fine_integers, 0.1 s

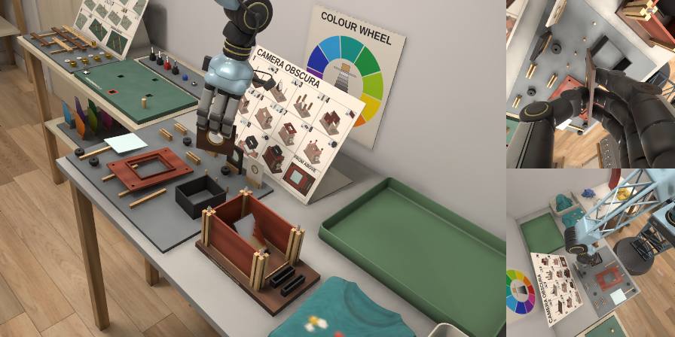R 704 -80 209, -16 9 -98, -85 -51 10, 0, tips 0 -12 175, 30 9 178, 0 9 177, -30 9 178. Camera 55 -749 768, 62 52 -59, 69 -72 10
70407,-8050,20876,27116,-15501,-2880,0,0,-1202,17536,3034,856,17845,0,908,17726,-3034,900,17789

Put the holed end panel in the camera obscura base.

68352,-14599,21919,28685,-11734,-2952,0,0,1573,15989,3034,-732,17114,0,-354,17098,-3034,-758,17021
